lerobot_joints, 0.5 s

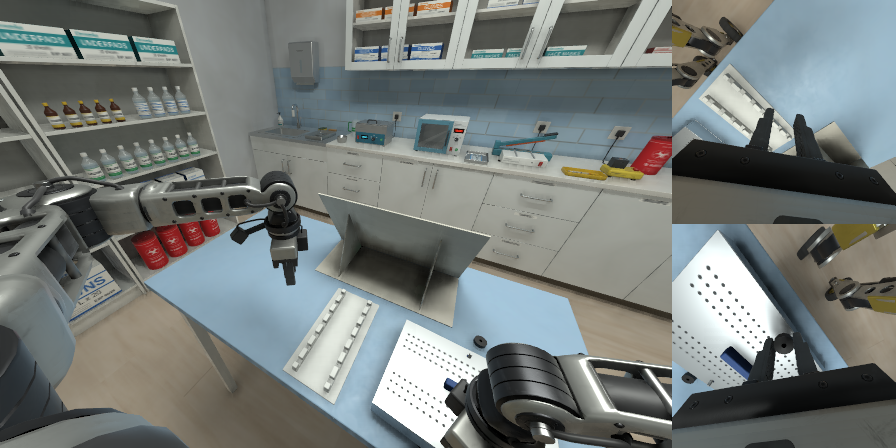R joints 85 31 -112 125 -108 73 -144, 295 -85 71, 0 0 -100, -88 47 0, 25. L joints 79 67 -83 112 -95 88 -11, 400 302 157, 0 0 -100, 82 57 0, 29. Torso joints 486. Base. Camera 119 40 539, 74 38 -55, 46 -89 0
{"right_j1.pos": 85.0, "right_j2.pos": 31.0, "right_j3.pos": -111.6, "right_j4.pos": 125.3, "right_j5.pos": -108.2, "right_j6.pos": 73.1, "right_j7.pos": -144.2, "right_grip.pos": 23, "left_j1.pos": 78.8, "left_j2.pos": 67.2, "left_j3.pos": -83.3, "left_j4.pos": 111.8, "left_j5.pos": -95.2, "left_j6.pos": 88.3, "left_j7.pos": -10.7, "left_grip.pos": 26, "t1.pos": 486.2, "forward.pos": 0.0, "left.pos": 0.0, "turn_left.pos": 0.0}

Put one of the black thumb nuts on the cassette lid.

{"right_j1.pos": 83.8, "right_j2.pos": 30.6, "right_j3.pos": -112.4, "right_j4.pos": 124.3, "right_j5.pos": -109.7, "right_j6.pos": 72.3, "right_j7.pos": -144.1, "right_grip.pos": 15, "left_j1.pos": 78.8, "left_j2.pos": 67.2, "left_j3.pos": -83.3, "left_j4.pos": 111.8, "left_j5.pos": -95.2, "left_j6.pos": 88.3, "left_j7.pos": -10.7, "left_grip.pos": 26, "t1.pos": 486.2, "forward.pos": 0.0, "left.pos": 0.0, "turn_left.pos": 0.0}
